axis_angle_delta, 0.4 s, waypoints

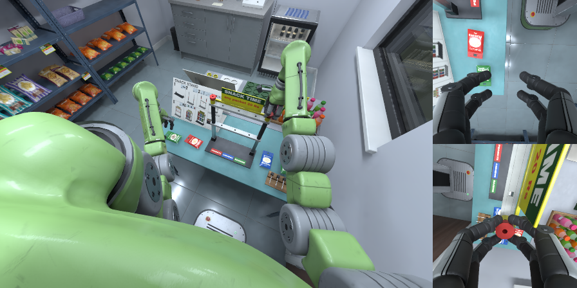R 616 -12 419, 0 0 -100, 98 22 0, 8, tips 18 -11 147, 18 13 147, -18 11 148, -18 -13 147. L 405 463 288, 0 0 -100, -100 0 0, 45, tips 18 31 146, 18 -30 146, -18 -30 146, -18 30 146. Base. Camera 96 29 917, 47 20 -86, 40 -92 0

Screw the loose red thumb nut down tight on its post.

right position: 0.1 0.0 0.0; rotation: -0.01 0.01 -1.00 15.1; gripper: 0.0; thumb: 0.0 1.0 -0.6; index: 0.0 -1.6 -0.7; middle: 0.0 -1.5 -0.8; ring: 0.0 1.4 -0.7
left position: 0.0 0.0 0.0; rotation: -0.12 0.99 -0.05 0.1; gripper: 4.5; thumb: 0.0 0.0 0.0; index: 0.0 0.0 0.0; middle: 0.0 0.0 0.0; ring: 0.0 -0.1 0.0
base: 0.0 0.0 0.0
